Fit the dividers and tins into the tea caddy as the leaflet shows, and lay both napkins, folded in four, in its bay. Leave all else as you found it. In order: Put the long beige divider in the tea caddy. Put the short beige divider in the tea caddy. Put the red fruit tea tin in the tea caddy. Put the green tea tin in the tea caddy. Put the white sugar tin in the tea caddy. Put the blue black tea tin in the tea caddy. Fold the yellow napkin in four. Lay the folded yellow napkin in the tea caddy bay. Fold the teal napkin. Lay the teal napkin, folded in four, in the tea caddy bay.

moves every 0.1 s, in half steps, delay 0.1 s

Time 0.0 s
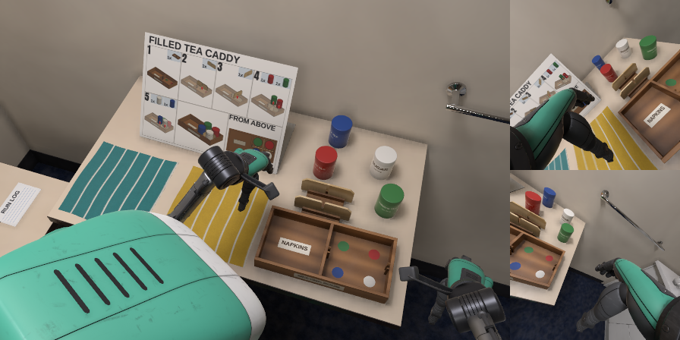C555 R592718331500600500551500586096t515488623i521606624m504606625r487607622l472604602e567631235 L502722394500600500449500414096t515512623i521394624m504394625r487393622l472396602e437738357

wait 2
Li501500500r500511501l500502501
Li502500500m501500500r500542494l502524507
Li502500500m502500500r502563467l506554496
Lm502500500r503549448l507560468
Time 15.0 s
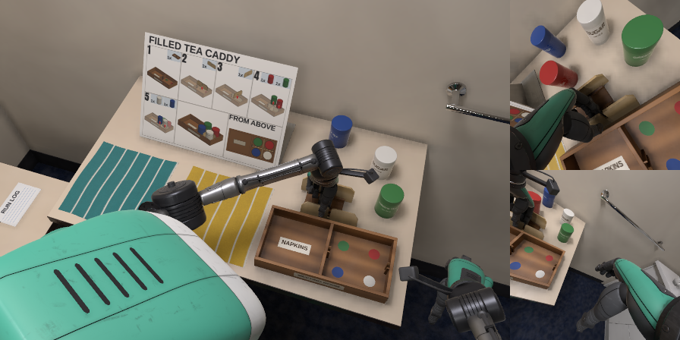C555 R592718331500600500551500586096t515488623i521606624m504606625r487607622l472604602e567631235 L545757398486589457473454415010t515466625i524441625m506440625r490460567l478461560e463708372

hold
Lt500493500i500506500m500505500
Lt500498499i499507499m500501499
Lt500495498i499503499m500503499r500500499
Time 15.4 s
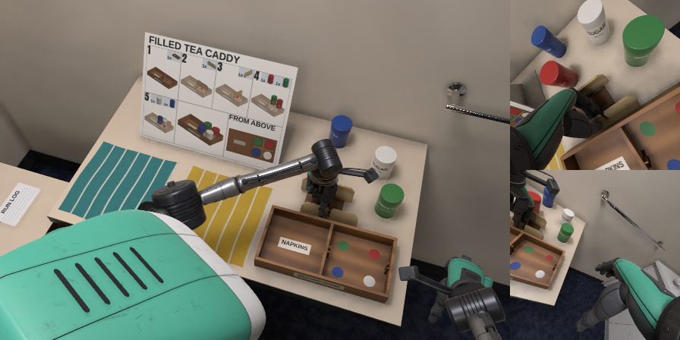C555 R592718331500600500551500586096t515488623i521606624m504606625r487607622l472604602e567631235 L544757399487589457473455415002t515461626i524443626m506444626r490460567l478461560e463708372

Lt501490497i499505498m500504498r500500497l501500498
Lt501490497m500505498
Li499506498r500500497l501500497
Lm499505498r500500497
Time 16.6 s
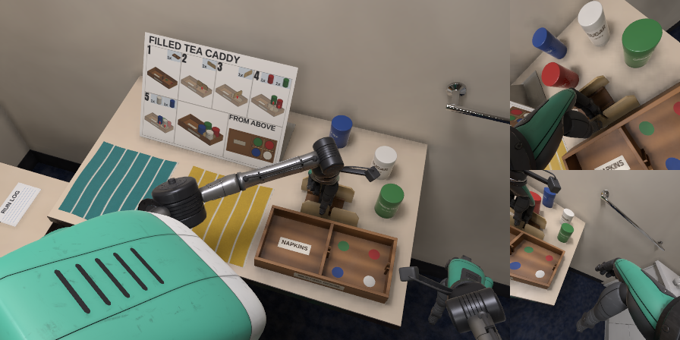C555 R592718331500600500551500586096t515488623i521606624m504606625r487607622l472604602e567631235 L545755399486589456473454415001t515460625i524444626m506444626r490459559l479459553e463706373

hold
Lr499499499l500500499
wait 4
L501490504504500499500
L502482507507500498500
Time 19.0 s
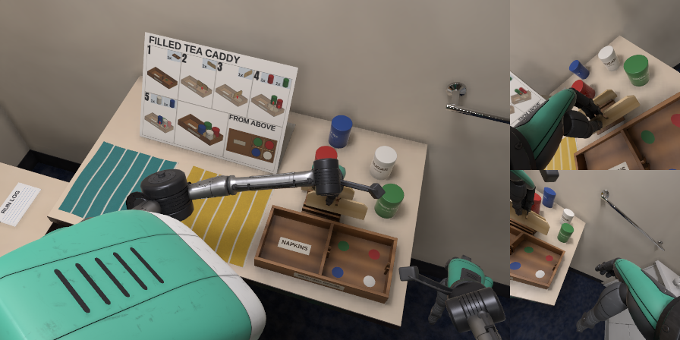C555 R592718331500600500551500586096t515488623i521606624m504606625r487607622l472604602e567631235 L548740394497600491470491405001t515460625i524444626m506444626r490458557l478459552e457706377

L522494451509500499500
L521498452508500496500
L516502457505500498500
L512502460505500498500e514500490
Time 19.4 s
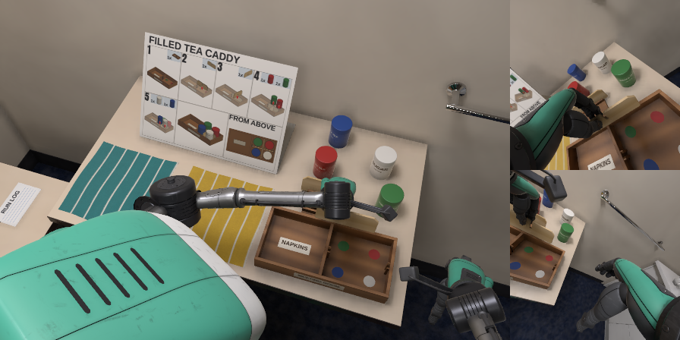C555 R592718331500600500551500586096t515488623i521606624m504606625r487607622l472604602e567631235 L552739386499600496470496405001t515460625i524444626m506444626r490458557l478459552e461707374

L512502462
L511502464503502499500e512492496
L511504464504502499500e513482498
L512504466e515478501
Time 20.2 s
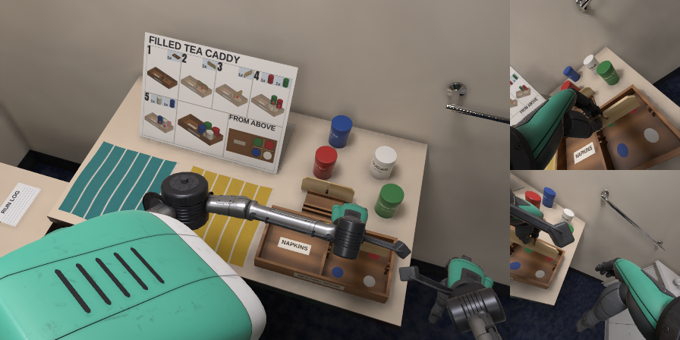C555 R592718331500600500551500586096t515488623i521606624m504606625r487607622l472604602e567631235 L557742370501600502469503405001t515460625i524444626m506444626r490458557l478459552e467701372

L507506479e510488495
L505506485500500500500
L505502493
L501502496
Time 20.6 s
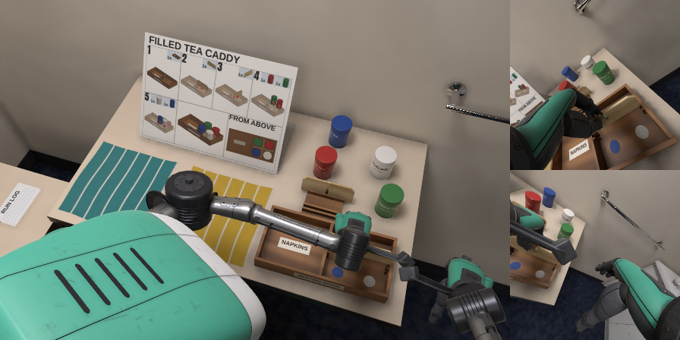C555 R592718331500600500551500586096t515488623i521606624m504606625r487607622l472604602e567631235 L559743367502600503469503405001t515460625i524444626m506444626r490458557l478459552e469700371

hold
hold
L498502499502500501500e501492504
L497506503502498501500
L497508503e501488504
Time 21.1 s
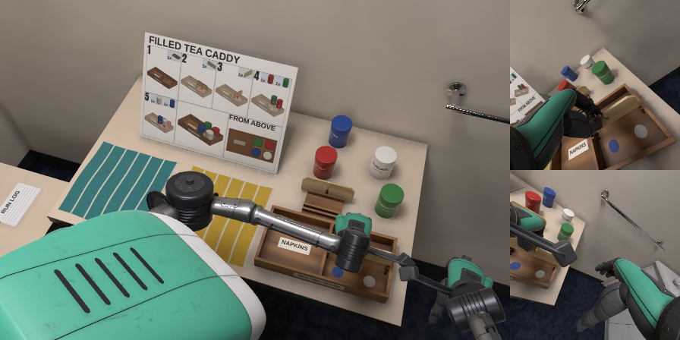C555 R592718331500600500551500586096t515488623i521606624m504606625r487607622l472604602e567631235 L559744367502600503470504405001t515460625i524444626m506444626r490458557l478459552e469699372

L497508501
L498508499e499490504
L498510499
L500508500
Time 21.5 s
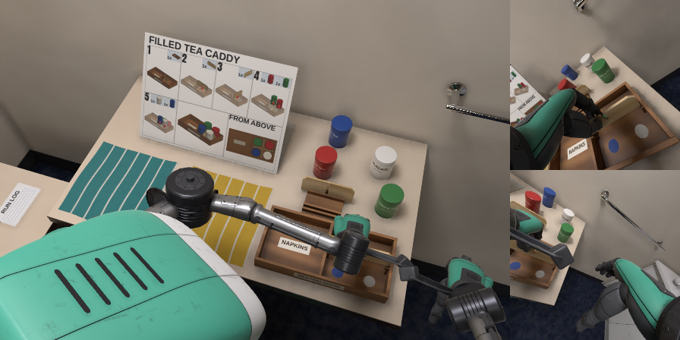C555 R592718331500600500551500586096t515488623i521606624m504606625r487607622l472604602e567631235 L558745367501600503470504405001t515460625i524444626m506444626r490458557l478459552e469697372

L499510502
L499512502
L499512502
L498512499
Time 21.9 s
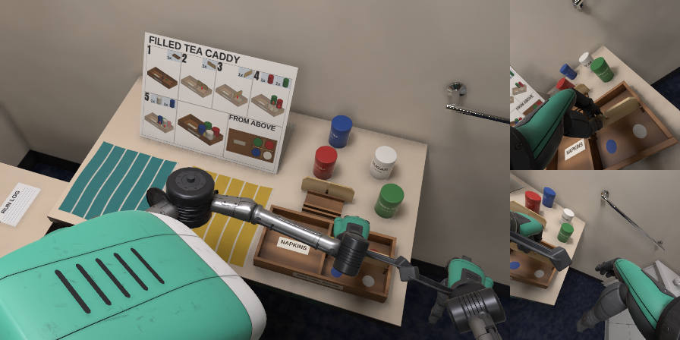C555 R592718331500600500551500586096t515488623i521606624m504606625r487607622l472604602e567631235 L558747367501600504470504405001t515460625i524444626m506444626r490458557l478459552e469698372

L498512499
L500512500
L500498500
hold
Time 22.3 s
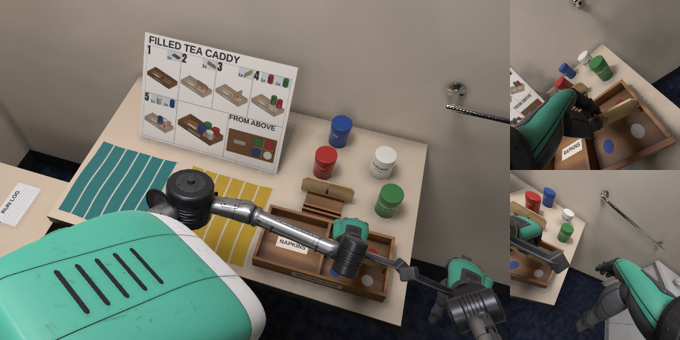C555 R592718331500600500551500586096t515488623i521606624m504606625r487607622l472604602e567631235 L558749367501600504470504405001t515460625i524444626m506444626r490458557l478459552e469699371

L500494500
hold
hold
hold
L500496500
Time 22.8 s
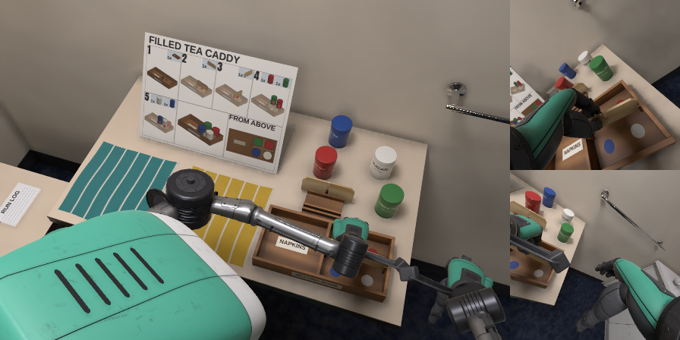C555 R592718331500600500551500586096t515488623i521606624m504606625r487607622l472604602e567631235 L558749367501600504470504405001t515460625i524444626m506444626r490458557l478459552e469699372

L500494500497500497500
L498492499496500494500
L497494501498500493500t499492497
L497494501498500493500
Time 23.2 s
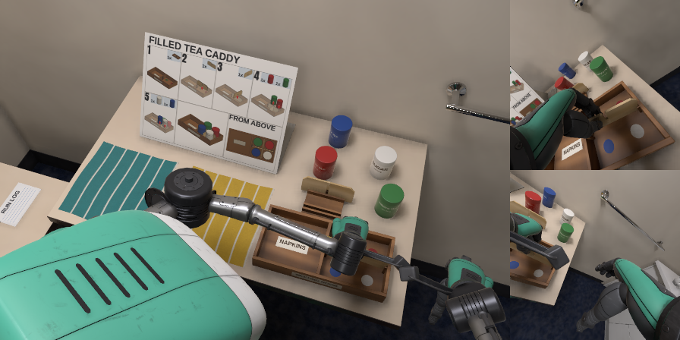C555 R592718331500600500551500586096t515488623i521606624m504606625r487607622l472604602e567631235 L558747367505600502470503405001t515460625i524444626m506444626r490458557l478459552e468699373

L498494499496500492500
L498496499496500492500
L498498499498500493500
L498498499498500493500
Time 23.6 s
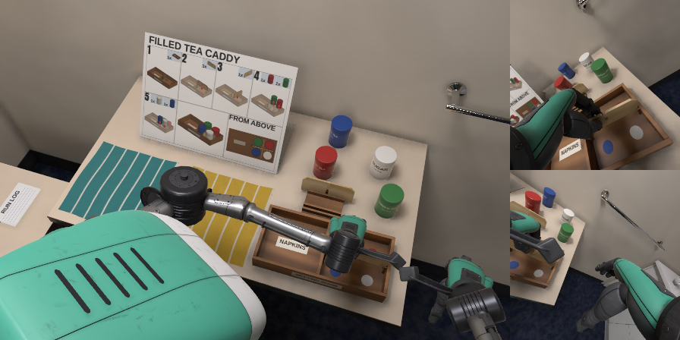C555 R592718331500600500551500586096t515488623i521606624m504606625r487607622l472604602e567631235 L558747367509600500471503404001t515460625i524444626m506444626r490458557l478459552e466700374

L499498502498500493500
L499498502498500493500
L498498499498500495500
hold
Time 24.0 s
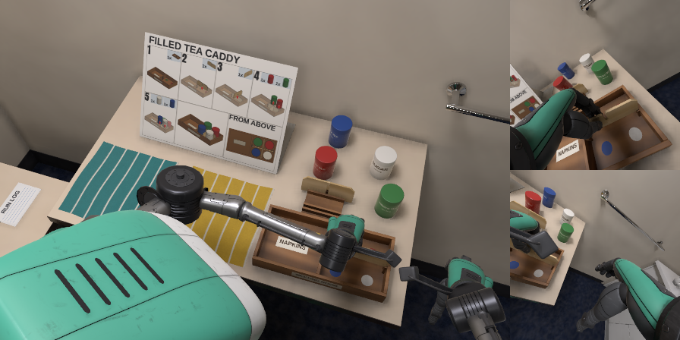C555 R592718331500600500551500586096t515488623i521606624m504606625r487607622l472604602e567631235 L558746367515599499471503404001t515460625i524444626m506444626r490458557l478459552e464701375

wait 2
L500500500
L499502502499500497500
L499502502497502497500
L497502501497502497500
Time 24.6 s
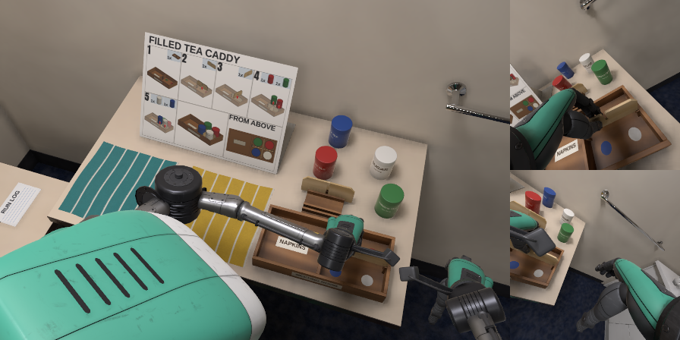C555 R592718331500600500551500586096t515488623i521606624m504606625r487607622l472604602e567631235 L558747367516599497470502405001t515460625i524444626m506444626r490458557l478459552e462701376

L497504501497500497500
L499504502498500495500
L499504502
L497506501499500497500
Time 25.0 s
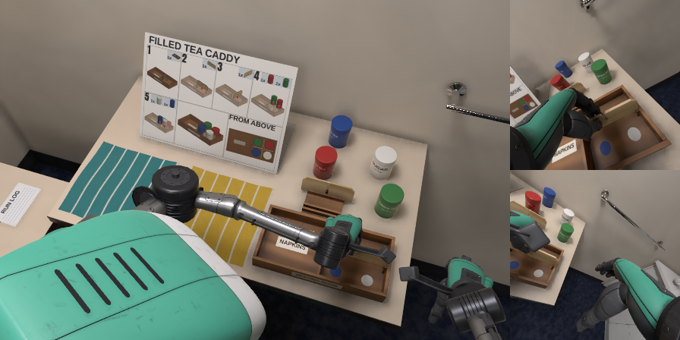C555 R592718331500600500551500586096t515488623i521606624m504606625r487607622l472604602e567631235 L558747368519598496470501405001t515460625i524444626m506444626r490458557l478459552e461702377

L496508501498500495500
L496508501
L496510499499500497500
L498510499499500497500
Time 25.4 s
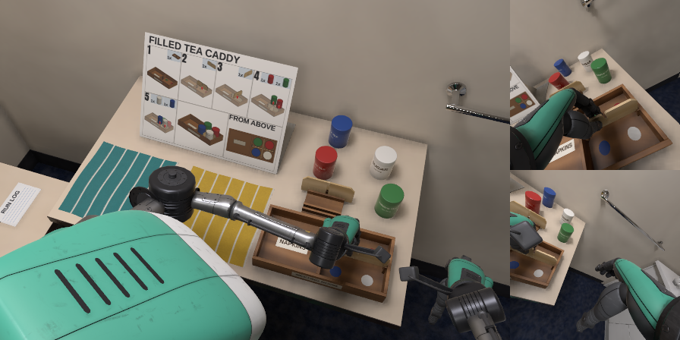C555 R592718331500600500551500586096t515488623i521606624m504606625r487607622l472604602e567631235 L557749368521598495470501405001t515460625i524444626m506444626r490458557l478459552e459704377

L498510499
L500508500
L500510500501500498500t501491498i498505498
L500510500
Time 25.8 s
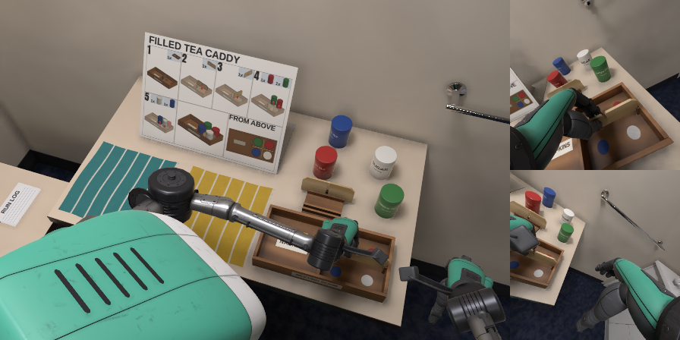C555 R592718331500600500551500586096t515488623i521606624m504606625r487607622l472604602e567631235 L557751368522597494470501405001t515460625i524445626m506444626r490458557l478459552e458705377

L499510502
L499508502e499496502
L499508502
L499508502
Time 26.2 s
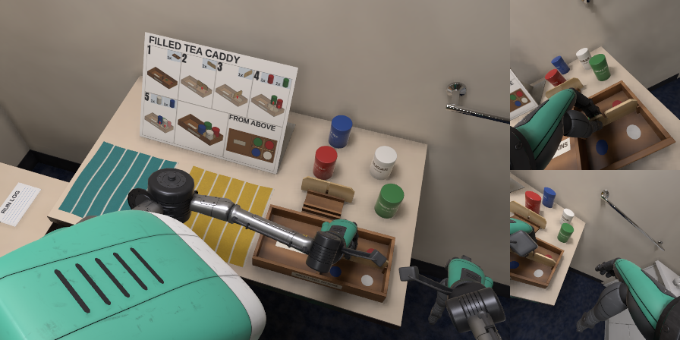C555 R592718331500600500551500586096t515488623i521606624m504606625r487607622l472604602e567631235 L557754368523597494470502405001t515461625i523445626m506445626r490458557l478459552e458705377

L500510500
L500510500
L500506500
hold
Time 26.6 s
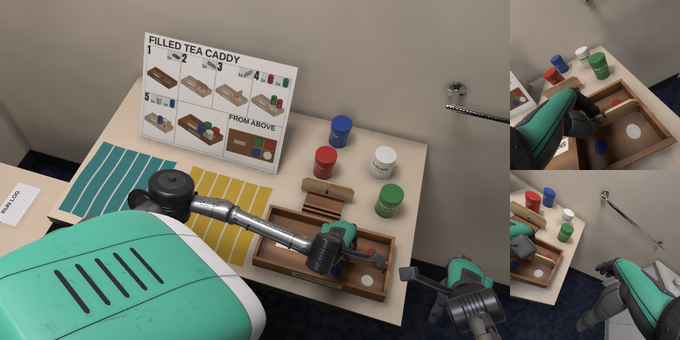C555 R592718331500600500551500586096t515488623i521606624m504606625r487607622l472604602e567631235 L557755368523597494470501405001t515461625i523445626m506445625r490458557l478459552e458706377

L500500500
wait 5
Lt500495498i500502499m500502499
Lt500499500i500501500m500501500
Lt500501500i500499500m500499500
Lt500501500i500498500m500498500
Lt500502500i500497500m500497500
Lt500503500i500497500m500497500
L500498500t500508500i500493500m500493500r500500502l500501502
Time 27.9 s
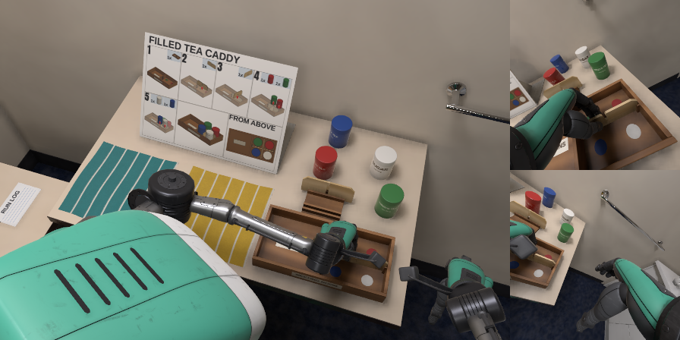C555 R592718331500600500551500586096t515488623i521606624m504606625r487607622l472604602e567631235 L557755368523597494470501405005t514463626i523442626m506442626r490458557l478459552e458706377

Lt500510499i500491500m500491500l501502503
Li500494500m500494500r500502506l501502503
Lt501503499r500501505l501502503
Lr500499503l501501503
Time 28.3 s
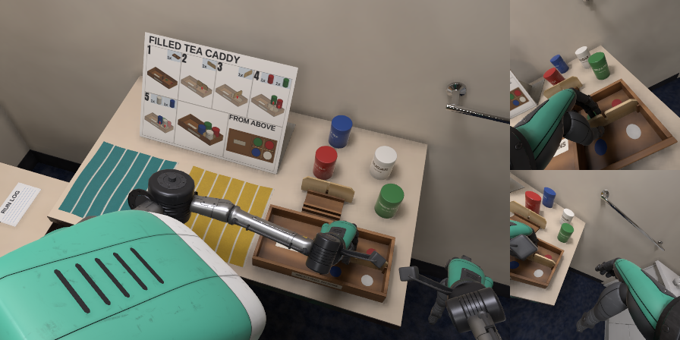C555 R592718331500600500551500586096t515488623i521606624m504606625r487607622l472604602e567631235 L557755368523597494470501405023t514472625i523434626m506434626r490459561l479461555e458706377

Lr500500502l500500502
Lr500500502l500500502
hold
Lr500501501l500500501
Ll500499501
hold
L498492499
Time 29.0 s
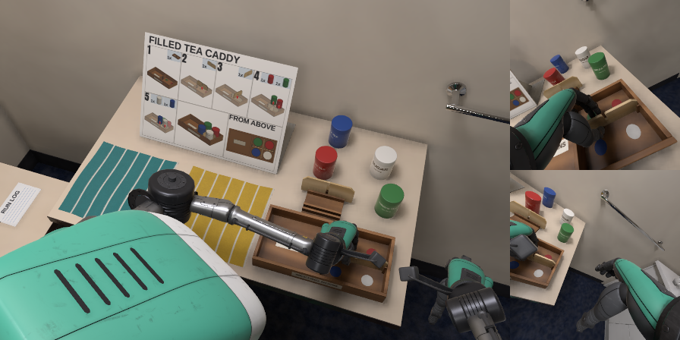C555 R592718331500600500551500586096t515488623i521606624m504606625r487607622l472604602e567631235 L557755368523597494470501405024t515472624i523434626m506434626r490460566l478461559e458706377

L497474501
L499458502499500502500
L503454503501500509500
L504458508505500517500
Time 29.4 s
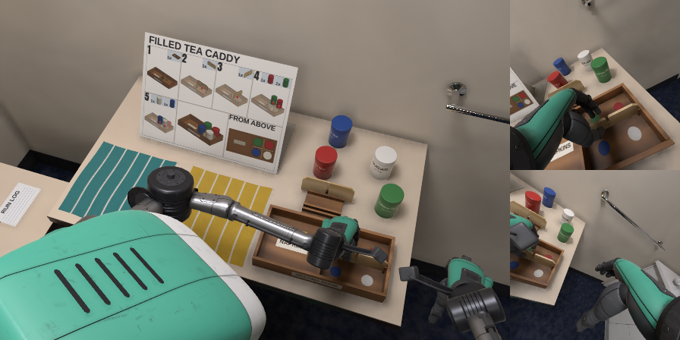C555 R592718331500600500551500586096t515488623i521606624m504606625r487607622l472604602e567631235 L557748369520598495470501405024t515472624i523434626m506434626r490460566l479461560e459703377

L504458518506500524500
L501462528506500525500
L498472535504500523500
L496482547503500516500
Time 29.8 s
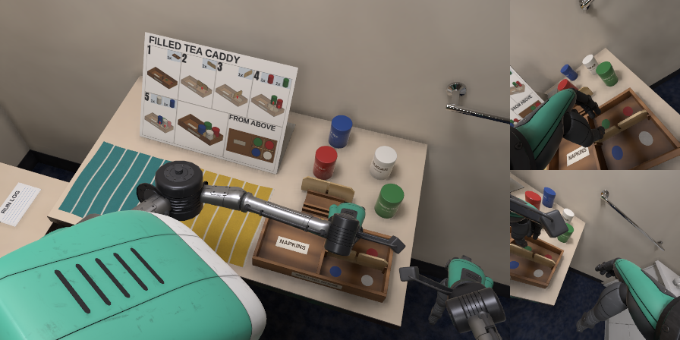C555 R592718331500600500551500586096t515488623i521606624m504606625r487607622l472604602e567631235 L557741374504600498470500405024t515472624i523434626m506434626r490460566l479461560e465696376

L492488563e493478512
L489492577501500503500
L490496586
L492498586
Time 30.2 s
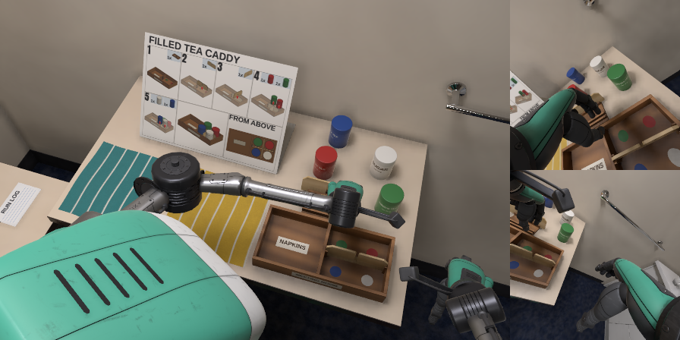C555 R592718331500600500551500586096t515488623i521606624m504606625r487607622l472604602e567631235 L555739390500600499470499405024t515472624i523434626m506434626r490460566l479461560e462693379

L494496581
L498500571
L501508562
L504516553
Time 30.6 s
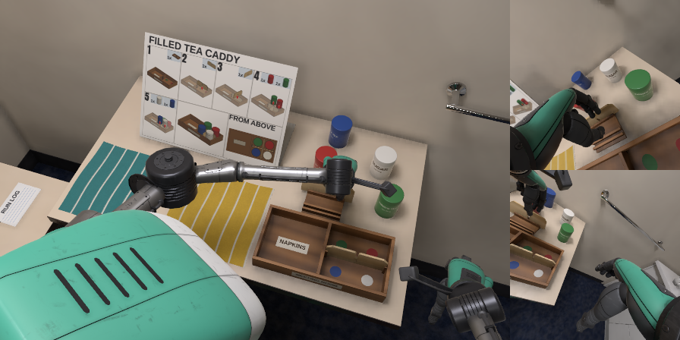C555 R592718331500600500551500586096t515488623i521606624m504606625r487607622l472604602e567631235 L554739404500600499470499405024t515472624i523434626m506434626r490460566l479461560e461692380

L505520544
L504518531
hold
hold
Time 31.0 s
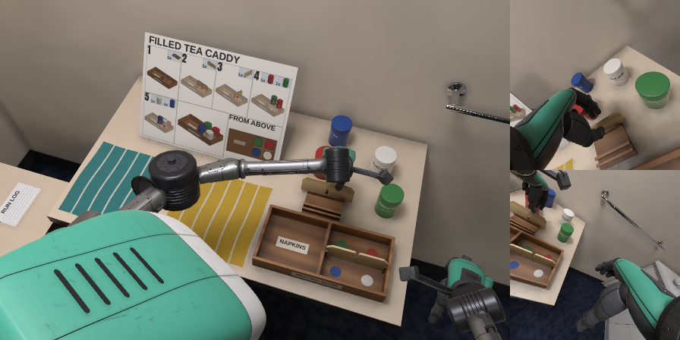C555 R592718331500600500551500586096t515488623i521606624m504606625r487607622l472604602e567631235 L555743412500600499470499405024t515472624i523434626m506434626r490460566l479461560e462693379

hold
hold
L501508503
L502518505497500501500
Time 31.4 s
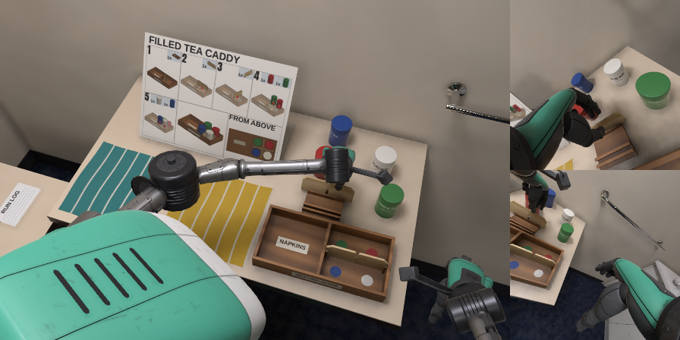C555 R592718331500600500551500586096t515488623i521606624m504606625r487607622l472604602e567631235 L555743412500600499470499405024t515472624i523434626m506434626r490460566l479461560e462693379

L503524503496500501500
L502526501496498501500
L501528503495500502500e508502495
L501528503495500502500
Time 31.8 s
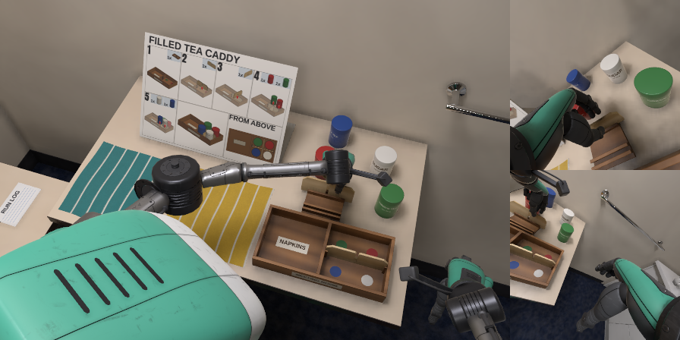C555 R592718331500600500551500586096t515488623i521606624m504606625r487607622l472604602e567631235 L556749412499600496471496405024t515472624i523434626m506434626r490460566l479461560e463695378

L501524503496500501500
L502520501496500501500
L500512500
hold
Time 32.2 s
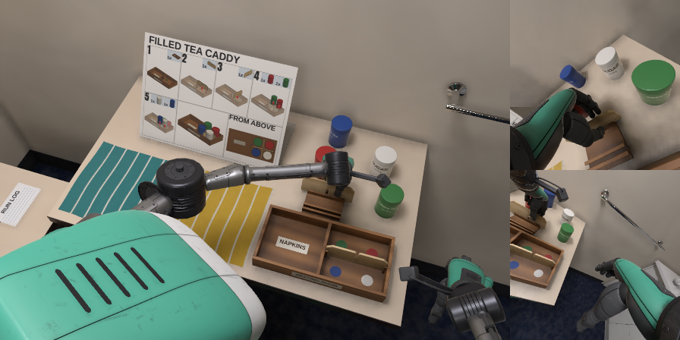C555 R592718331500600500551500586096t515488623i521606624m504606625r487607622l472604602e567631235 L556754413498600493470492405024t515472624i523434626m506434626r490460566l479461560e465696376

hold
Lt500497500i500504500m500504500
Lt500495500i500506500m500506500
Li500506500m500506500
Lt500496500i500506500m500506500
